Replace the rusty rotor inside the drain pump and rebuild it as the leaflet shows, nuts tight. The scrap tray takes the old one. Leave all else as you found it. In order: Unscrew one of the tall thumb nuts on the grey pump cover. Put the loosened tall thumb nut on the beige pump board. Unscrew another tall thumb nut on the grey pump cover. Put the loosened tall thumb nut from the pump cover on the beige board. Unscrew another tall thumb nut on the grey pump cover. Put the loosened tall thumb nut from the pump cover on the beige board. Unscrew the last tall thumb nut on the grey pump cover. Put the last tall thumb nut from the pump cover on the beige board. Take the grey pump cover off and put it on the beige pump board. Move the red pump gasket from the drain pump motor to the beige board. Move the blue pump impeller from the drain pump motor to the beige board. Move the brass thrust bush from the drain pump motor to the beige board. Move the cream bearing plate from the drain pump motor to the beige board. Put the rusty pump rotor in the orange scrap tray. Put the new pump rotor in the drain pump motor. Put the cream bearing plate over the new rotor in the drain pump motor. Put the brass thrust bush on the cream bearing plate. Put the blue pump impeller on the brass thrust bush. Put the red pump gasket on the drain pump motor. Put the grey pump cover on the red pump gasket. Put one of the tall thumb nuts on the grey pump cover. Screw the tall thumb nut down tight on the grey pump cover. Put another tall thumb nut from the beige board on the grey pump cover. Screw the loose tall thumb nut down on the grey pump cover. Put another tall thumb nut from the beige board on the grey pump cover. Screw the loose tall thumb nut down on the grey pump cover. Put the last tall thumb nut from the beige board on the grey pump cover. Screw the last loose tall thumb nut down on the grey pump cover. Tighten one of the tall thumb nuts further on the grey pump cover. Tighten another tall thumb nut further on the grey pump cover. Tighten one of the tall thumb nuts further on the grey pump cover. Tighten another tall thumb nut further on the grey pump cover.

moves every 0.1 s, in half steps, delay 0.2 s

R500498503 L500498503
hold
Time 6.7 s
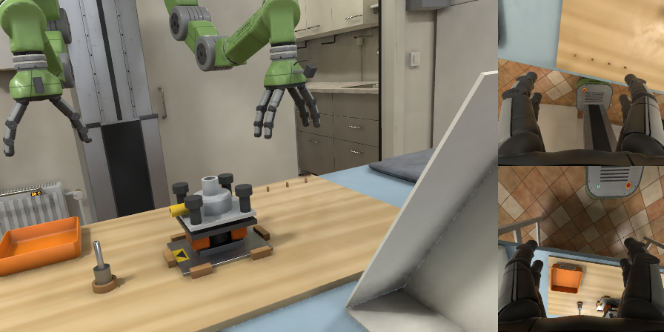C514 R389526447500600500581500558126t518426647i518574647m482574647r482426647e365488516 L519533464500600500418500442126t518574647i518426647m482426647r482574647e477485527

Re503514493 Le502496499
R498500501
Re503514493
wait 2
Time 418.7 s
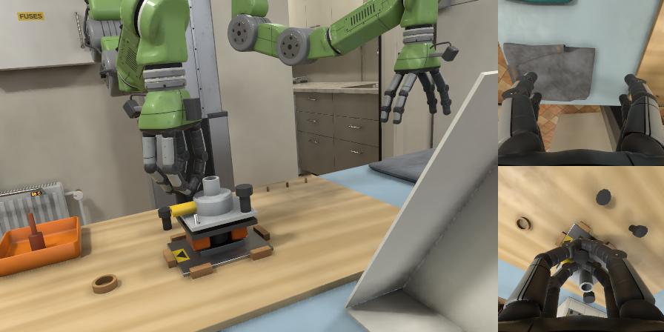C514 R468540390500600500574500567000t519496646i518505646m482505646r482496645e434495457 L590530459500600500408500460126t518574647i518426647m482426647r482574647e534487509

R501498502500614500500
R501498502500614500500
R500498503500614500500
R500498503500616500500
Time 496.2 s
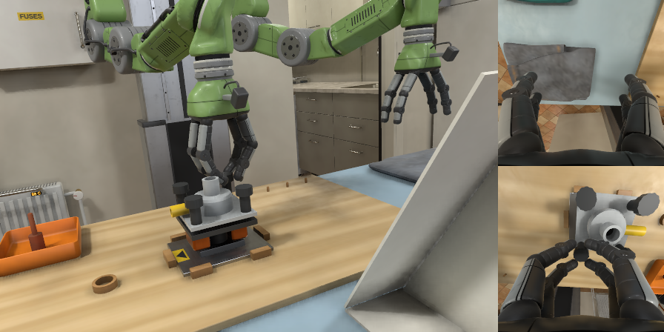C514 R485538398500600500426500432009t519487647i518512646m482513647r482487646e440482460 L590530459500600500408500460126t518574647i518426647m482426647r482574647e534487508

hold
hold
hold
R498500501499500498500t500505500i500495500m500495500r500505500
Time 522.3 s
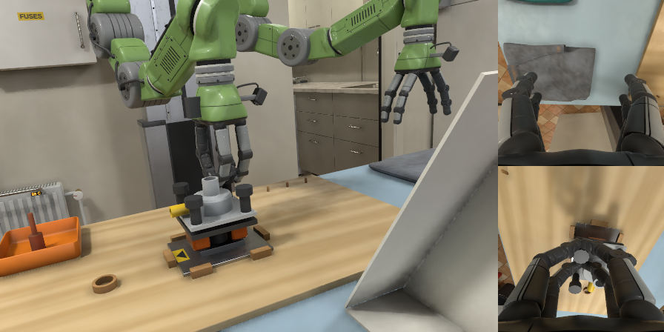C514 R485539398500600500568500427000t519494645i518506645m482506645r482494645e442501457 L591531459500600500408500460126t518574647i518426647m482426647r482574647e534487508

R498490501500386500500t500496501
R498492501500386500500i500502500
R497498502500386500500
R498504501500386500500
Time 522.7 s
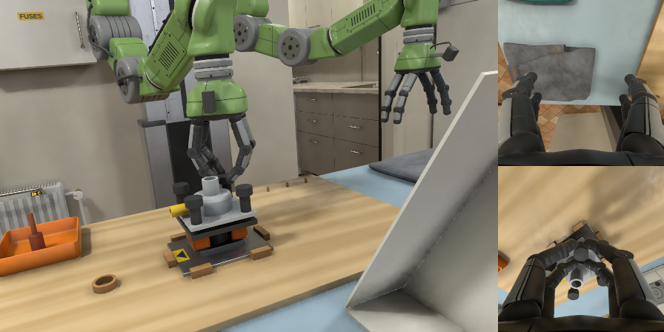C514 R485537398500600500600500503010t518487646i518513647m482513647r482487647e441498458 L590531459500600500408500460126t518574647i518426647m482426647r482574647e534487508

R498508501500386500500
R498506501500384500500
R498508501500394500500
R499506498500434500500
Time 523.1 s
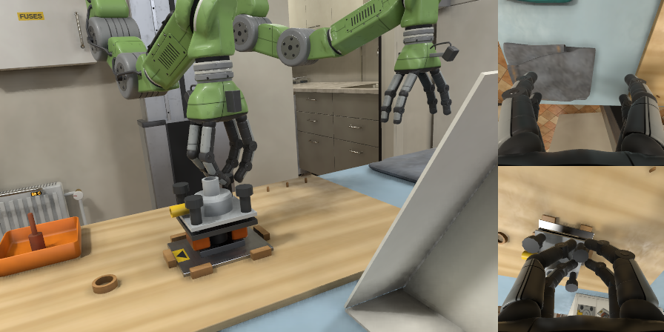C514 R485539398500600500562500579011t518487646i518513646m482513647r482487647e441495458 L590530460500600500408500460126t518574647i518426647m482426647r482574647e534487508

hold
R497498502500496500500
hold
hold
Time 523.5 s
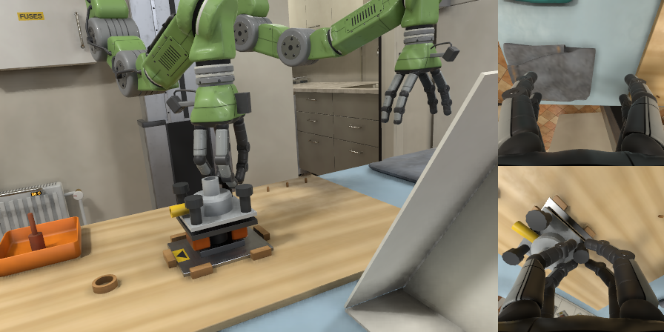C514 R485540398500600500536500593011t518487646i518513646m482513647r482487647e441495458 L591531459500600500408500460126t518574647i518426647m482426647r482574647e534487508

Rt500502500i500498500m500497500r500503500e500492503
Rt500505500i500496500m500495500r500505500
Ri500496500m500495500r500505500
Rt500505500i500495500m500495500r500505500
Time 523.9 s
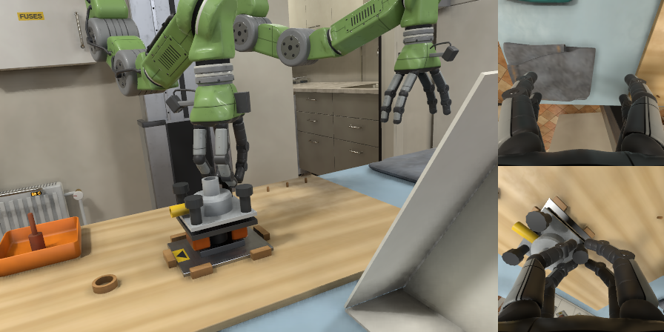C514 R485539398500600500536500593007t518488646i518512646m482511647r482489647e441494459 L590530459500600500408500460126t518574647i518426647m482426647r482574647e534487508

Rt500505500i500495500m500495500r500506500
Ri500495500m500495500r500501500
R498500501500504500500t500504498i500494498m500493497r500507497
R497500502500522500500t500515492i500478488m500477487r500524487
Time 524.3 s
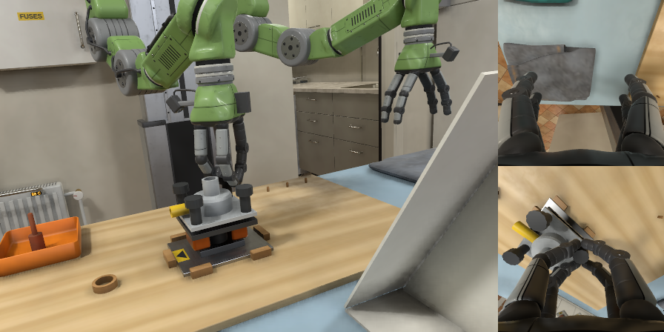C514 R485539398500600500536500593000t518494647i518508647m482507647r482492648e441494459 L591531459500600500408500460126t518574647i518426647m482426647r482574647e534487508

R497500502499544498500t500518490i500474485m500474484r500528484
R498498501499576498500t500521488i500471481m500470481r500531480
R497498502500600500500t500524486i500467478m500466477r500534477
R497498502500610500500t500527483i500464473m500462472r500538472
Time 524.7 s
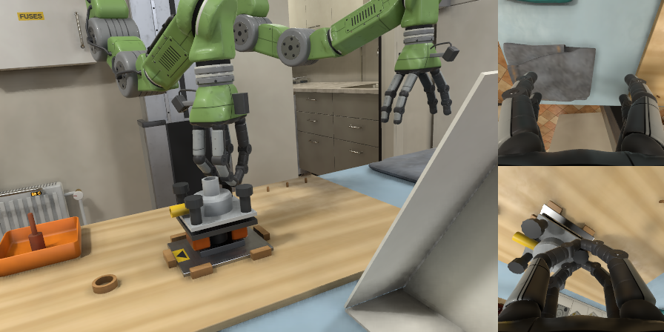C514 R485540398500600500565500576000t518495646i518505646m482505646r482495646e441496459 L591531459500600500408500460126t518574647i518426647m482426647r482574647e534487508

R496498501500614500500t500529480i500460469m500459468r500541468
R496498501500614500500t500532477i500457464m500455463r500543463
R494498502500614500500t500533475i500456461m500454459r500544460
R497498502500614500500m500454460
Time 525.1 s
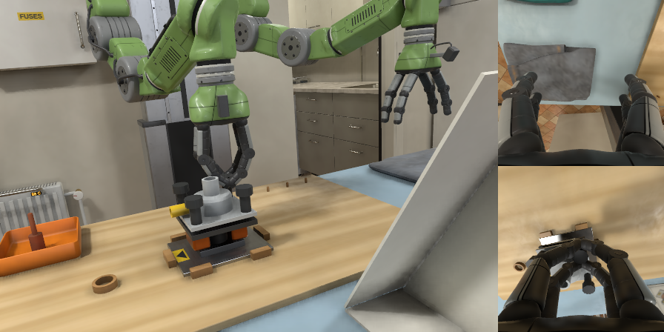C514 R485540398500600500600500501000t518496646i518505646m482505646r482496646e441498458 L591531459500600500408500460126t518574647i518426647m482426647r482574647e534487508

R498498501500606500500t500531478i500458465m500456464r500542464
R498498501500566500500t500531477i500457464m500456463r500543463
Rt500533476i500456462m500454460r500544461
Rt500530479i500459466m500457465r500541466
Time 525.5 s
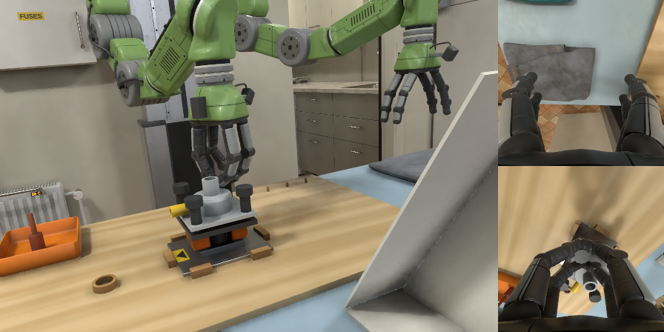C514 R485540398499600500576501435000t519496645i518505646m482505646r482496646e442500457 L590530459500600500408500460126t518574647i518426647m482426647r482574647e534487508

Rt500533476i500456462m500454460r500544461
Rt500532476m500455461
Rt500523484i500466475m500465474r500534474
Rt500504496i500490493m500489493r500510493
Rt500489501i500509500m500509500r500490500
Rt500488501i500512501m500511500r500487501
Rm500510501
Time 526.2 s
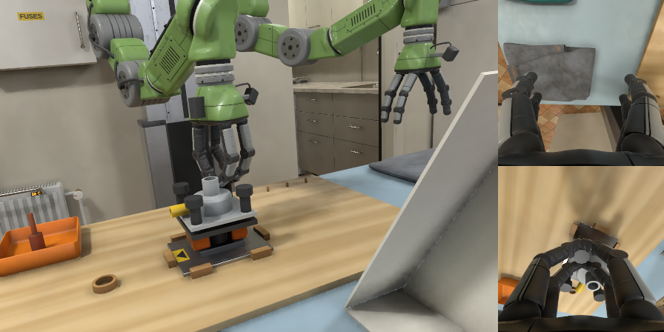C514 R485540398499600500576501435000t519494645i518505645m482506646r482495645e442500457 L591531459500600500408500460126t518574647i518426647m482426647r482574647e534487508

hold
hold
Rr500499500
R497494502
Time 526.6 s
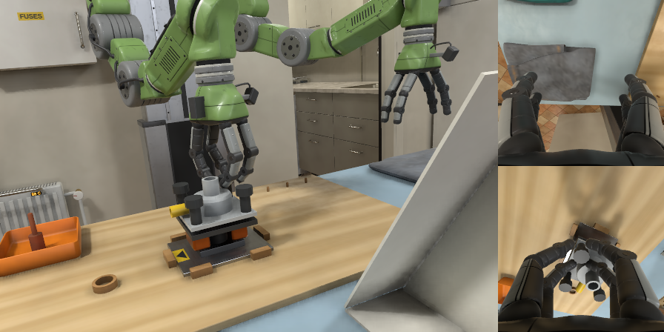C514 R485539398500600500576501435017t519483646i518516646m482516646r482484647e442500457 L591531459500600500408500460126t518574647i518426647m482426647r482574647e534487508

R497490502
R498484501
R498480501
R498472501
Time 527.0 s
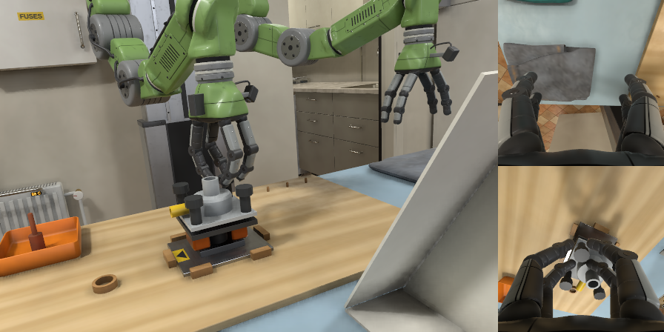C514 R485538398500600500576500435017t519483646i518516646m482516646r482483646e442499457 L591531459500600500408500460126t518574647i518426647m482426647r482574647e534487508

R497466500500498500500
R495470496500478500500
R494478495500452500500
R492486489500426500500
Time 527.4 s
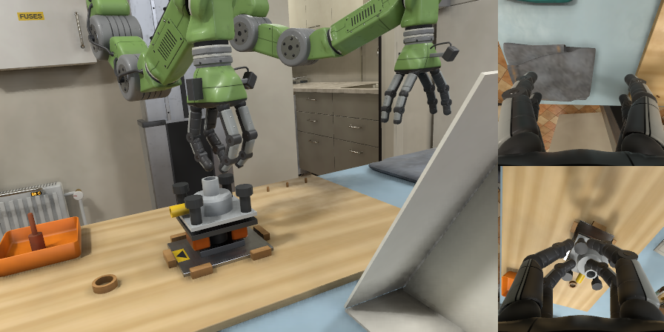C514 R485532397500600500580500440017t519483646i518516646m482516646r482483646e442496456 L591531459500600500408500460126t518574647i518426647m482426647r482574647e534487508

R490492483500406500500
R490496483500394500500
R490498483500388500500
R492498481500386500500
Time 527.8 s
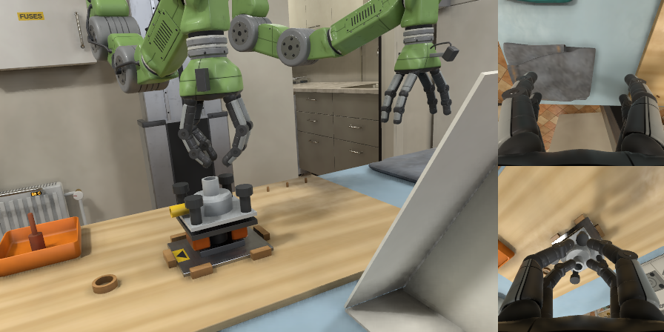C514 R484530394500600500600500503017t519483646i518516646m482516646r482483646e442492454 L590531459500600500408500460126t518574647i518426647m482426647r482574647e534487508

R492498481500386500500
R490498483500388500500
R490498483499388498500
R490498483499386498500
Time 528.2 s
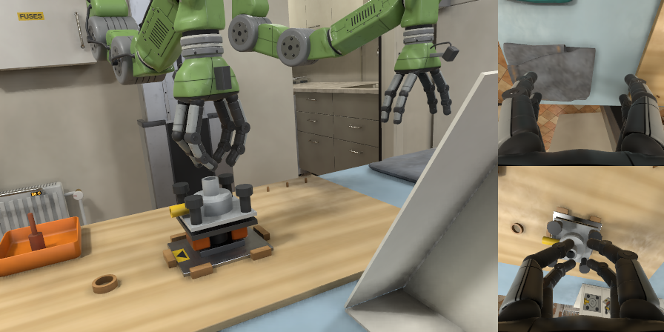C514 R482530389499600500562500578017t519483646i518516646m482516646r482483646e442487452 L591531459500600500408500460126t518574647i518426647m482426647r482574647e534487508

R490500483500386500500
R489498481500386500500
R490496483499386498500
R490498483499388498500
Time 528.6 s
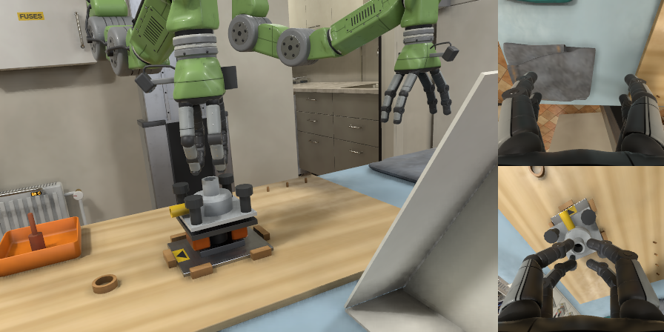C514 R480530385500600500480500598017t519483646i518516646m482516646r482483646e442483450 L590531459500600500408500460126t518574647i518426647m482426647r482574647e534487508

R490500483500388500500
R489498481498386501500
R489498481499386498500
R490498483499388498500
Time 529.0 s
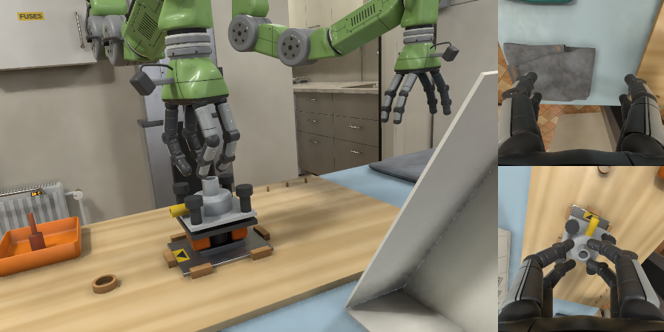C514 R478530380500600500412499548017t519483646i518517646m482516646r482483646e441478447 L590531459500600500408500460126t518574647i518426647m482426647r482574647e534487508

R490498483499386498500
R490498483499390498500
R491500484500396500500
R492502486500408500500
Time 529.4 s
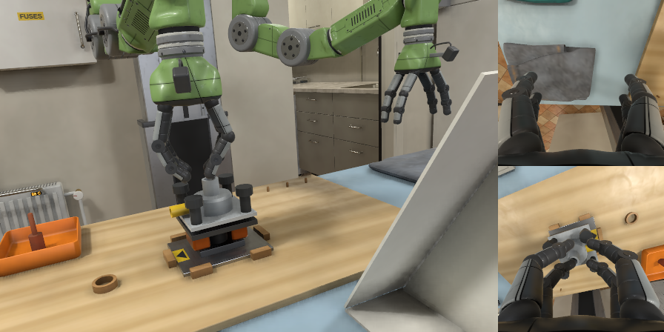C514 R477530376500600500406501466017t519483646i518516646m482516646r482483646e441473445 L590531459500600500408500460126t518574647i518426647m482426647r482574647e534487509

R492506489499422498500
R494516492499442498500
R495528493498460501500
R496530498500478500500
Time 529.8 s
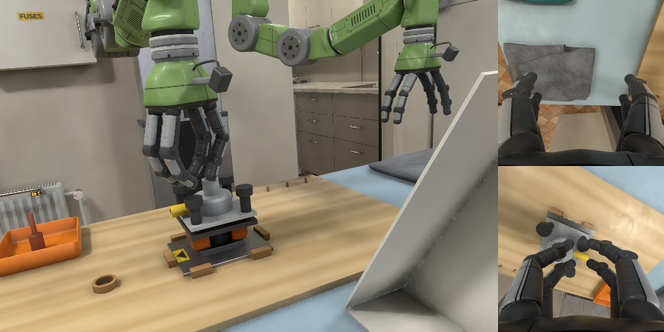C514 R476532373500600501442501419017t519483646i518516646m482516646r482483646e441470442 L590531459500600500408500460126t518574647i518426647m482426647r482574647e534487508

R497528502
R497520502
R497514502
R498508501
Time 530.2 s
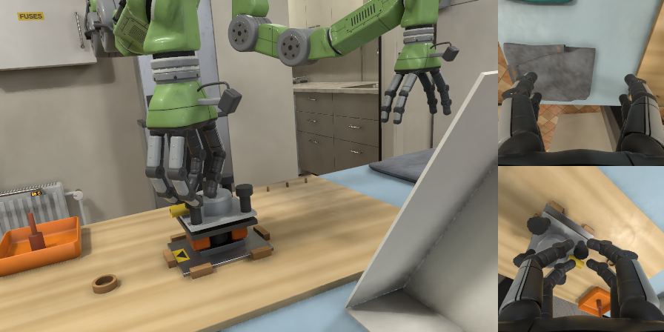C514 R476538373500600501450501413017t519483646i518516646m482516646r482483646e441473442 L590531459500600500408500460126t518574647i518426647m482426647r482574647e534487508

R498506501
hold
Re501492502
hold
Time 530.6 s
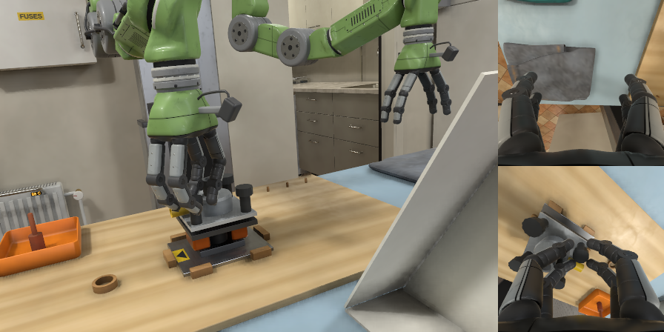C514 R475540373500600501450501414017t519483646i518516646m482516646r482484646e441473442 L590530459500600500408500460126t518574647i518426647m482426647r482574647e534487508

hold
Rt500502500i500498500m500498500r500502500
Rt500504500i500496500m500496500r500504500
Rt500504500
Rt500504500i500495500m500496500r500504500
Rt500504500i500495500m500496500r500504500
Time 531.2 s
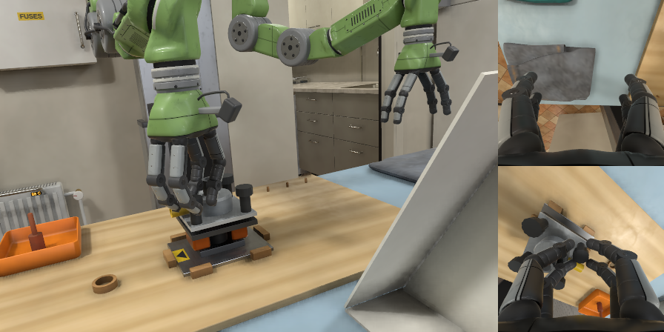C514 R476540373500600501450501414013t519486646i518514646m482514646r482486646e441473442 L590530459500600500408500460126t518574647i518426647m482426647r482574647e534487508

Rt500504500m500496500r500504500
Rt500504500i500495500m500496500r500504500
Rt500504500i500495500m500496500r500505500
Rt500504500i500495500m500496500
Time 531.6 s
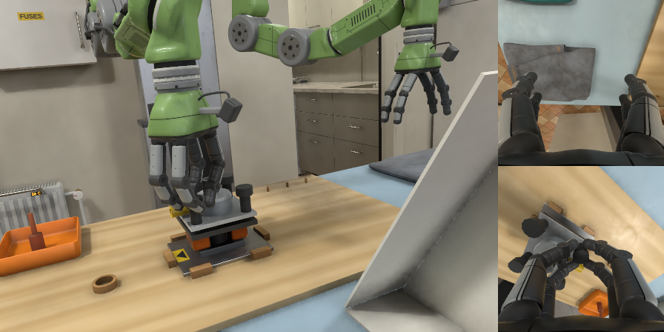C514 R476540372500600501450501414003t519490646i518509646m482510646r482490646e441473442 L590531459500600500408500460126t518574647i518426647m482426647r482574647e534487509

Rt500501500i500498499m500499500r500501500
Rt500511495i500482491m500483492r500517492
Rt500518490i500474484m500474485r500526485
R500498503500504500500i500475486
R500498503500522500500t500520489i500471482m500472482r500528482
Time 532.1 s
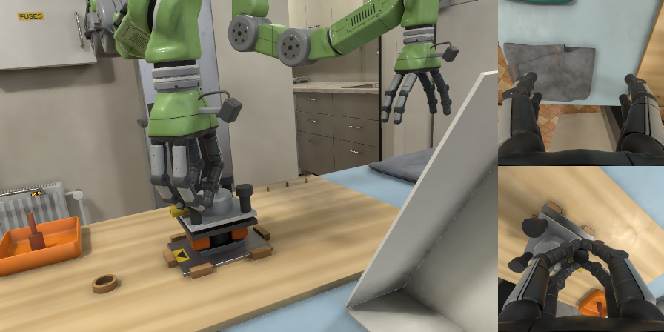C514 R476540372500600501450501414000t519494646i518505646m482505646r482495646e441473442 L590531459500600500408500460126t518574647i518426647m482426647r482574647e534487508

R498498501500544500500t500523486i500467478m500468478r500532478
R498498501500574500500t500524485i500465475m500466476r500534476
R498498501498598501500
R498498504498608501500t499526483i500464473m500464473r500535474
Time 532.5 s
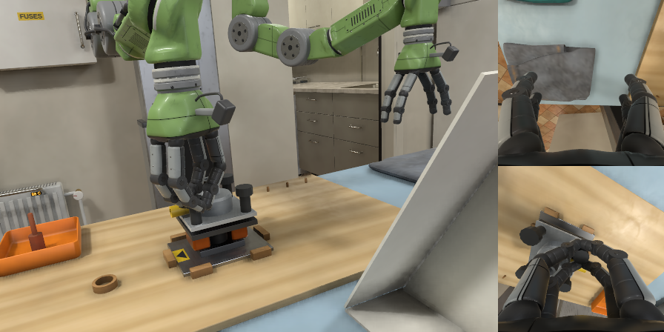C514 R476540372500600501424501435000t519495646i518504646m482505646r482496645e441474442 L590530459500600500408500460126t518574647i518426647m482426647r482574647e534487508

R500498503500610500500t499529481i500460469m500460469r500539470
R498498501500610500500t499531478i500457464m500457464r500542465
R497498502498610501500t500532476i500457462m500457462r500542463
R497498502500610500500e502508499
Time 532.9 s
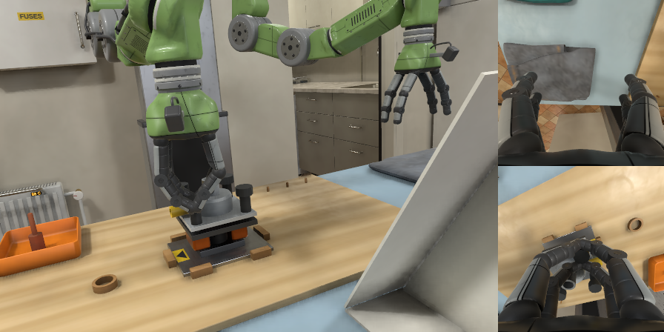C514 R476540372500600500401500512000t518496645i518503645m482504645r482497645e441478442 L590531459500600500408500460126t518574647i518426647m482426647r482574647e534487508

R498500501500610500500t500532476
R497500502500610500500m500457463
R498498501500612500500
R498498501500612500500
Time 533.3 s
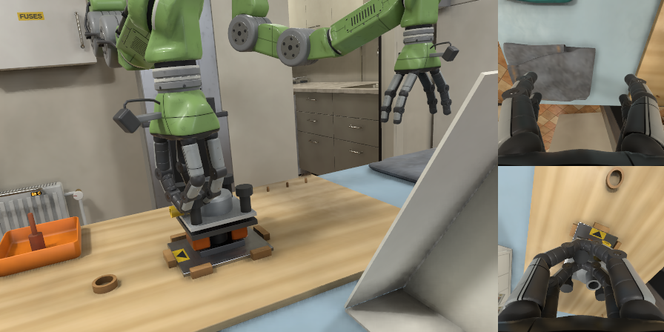C514 R475540373500600500443500582000t519496645i518503645m482504645r482497645e441481442 L590530459500600500408500460126t518574647i518426647m482426647r482574647e534487509

R498498501500610500500
R498498501500610500500m500456462
R497498502500610500500t500531478i500459466m500458465r500540467
R498498504500610500500t500526484i500465475m500464474r500534476
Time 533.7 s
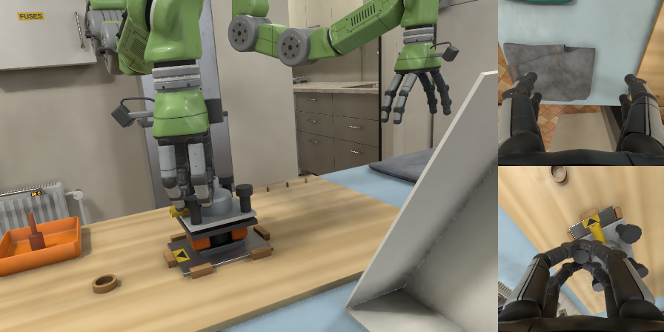C514 R475540372500600500523500597000t519495646i518503645m482505646r482497645e441484442 L590531459500600500408500460126t518574647i518426647m482426647r482574647e534487508

R498498501500610500500t500529481i500461470m500460469r500537471
R498500501500610500500t499532478i500458465m500456464r500540466
R498500501500610500500t499533476i500457462m500455461r500542463
R497500502500610500500
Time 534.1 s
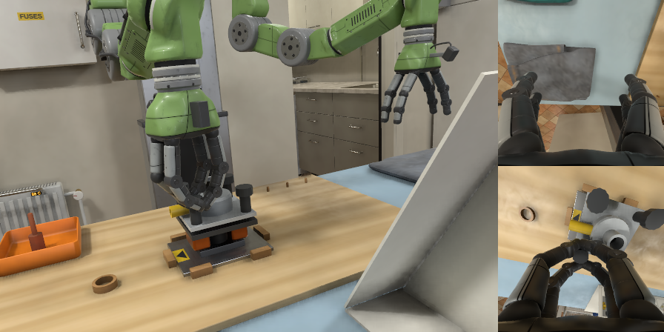C514 R476540373500600500592500538000t519495646i518503645m482506646r482497645e441487442 L590530459500600500408500460126t518574647i518426647m482426647r482574647e534487509

R497498502500610500500
R498498501500610500500
R498498501500612500500
R498498501500610500500
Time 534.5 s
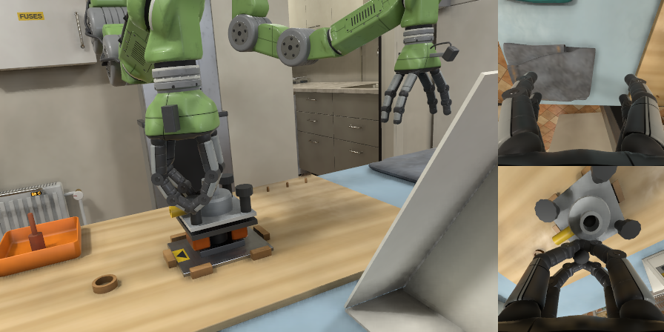C514 R476540373500600500590500456000t518495646i518502645m482505646r482498644e442489441 L590531459500600500408500460126t518574647i518426647m482426647r482574647e534487508

R498498501500602500500r500541465
R498500501500564500500i500460465r500539466
Rt501533476
Rt501531479i500463470m500458466r500536471
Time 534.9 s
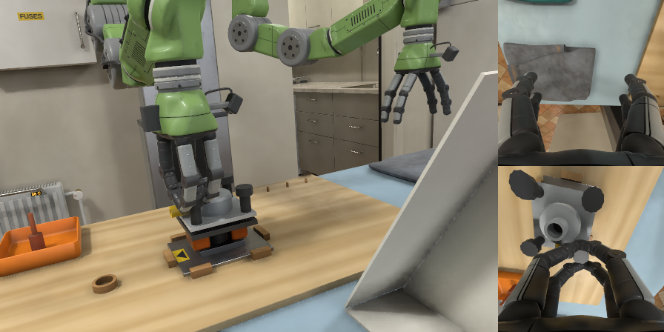C514 R476540373499600501551501414000t518495646i518501644m482505646r482499643e442490441 L590531459500600500408500460126t518574647i518426647m482426647r482574647e534487509

Rt501533475i500460465m500455460r500539466
hold
Rt501532477i500462468m500456463r500537469
Rt500528483i500468477m500462472r500531478
Rt500526484i500470479m500464474r500529480
Rt500523486i500474483m500467478r500525484
Rt500519489i500480488m500473483r500518489
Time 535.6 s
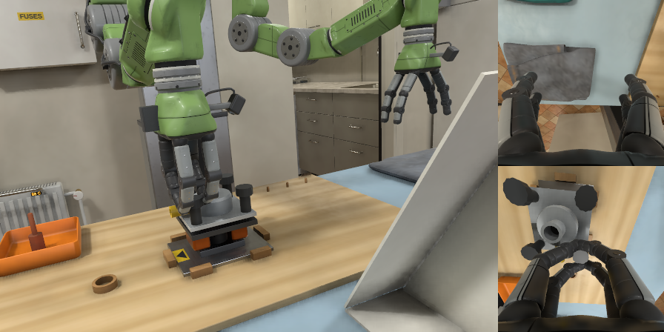C514 R476540373500600501550501413000t518493646i518500643m482506647r482500643e442490441 L590531459500600500408500460126t518574647i518426647m482426647r482574647e534487508

hold
Rt500522487i500477487m500468479r500522487
Rt500523487i500476487m500466478r500522487
R500492503497494500500t500517491i500483492m500473484r500515492
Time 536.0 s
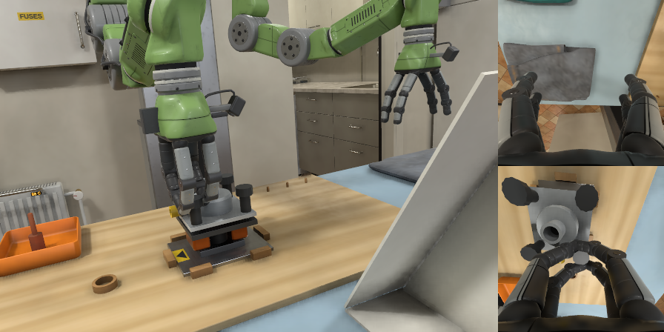C514 R476540373500600501550501413000t518494646i518499641m482508647r482502641e442490441 L590531459500600500408500460126t518574647i518426647m482426647r482574647e534487509

R500492503499482498500t500505497i500500501m500489494r500499501
R498490501499446498500t501495500i500513505m500503499r500486505
R498486501500406500500t501493500i500514505m500505499r500485505
R496490505500388500500t500495500m500505500r500488504
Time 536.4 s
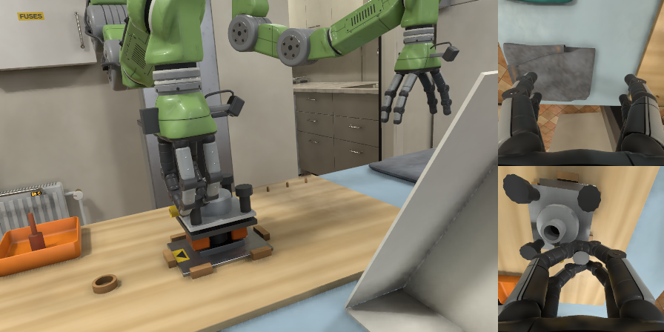C514 R476540372500600500560500420000t518493646i518500642m482508647r482501642e442490441 L590530459500600500408500460126t518574647i518426647m482426647r482574647e534487509

R498492504500386500500t500497501
R497496502500386500500
R498496501500386500500
R498502501500384500500
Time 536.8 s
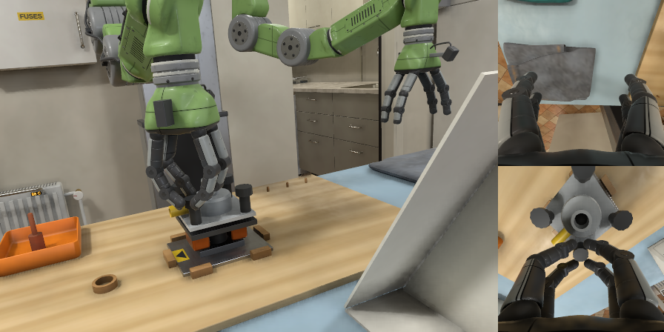C514 R476538373500600500599500490010t518487646i518513646m482513646r482487646e442488441 L590530459500600500408500460126t518574647i518426647m482426647r482574647e534487509

R498508501500386500500
R498508501500386500500
R495512506500390500500
R493508507498428501500
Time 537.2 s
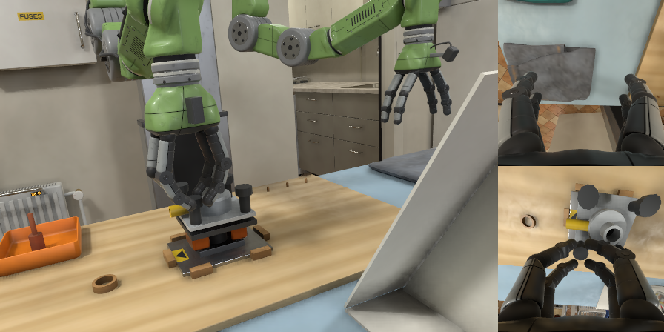C514 R476538372500600500572500570011t519487647i518513646m482513647r482487646e442485441 L591531459500600500408500460126t518574647i518426647m482426647r482574647e534487509

R497500502497472500500
R498498501
hold
hold
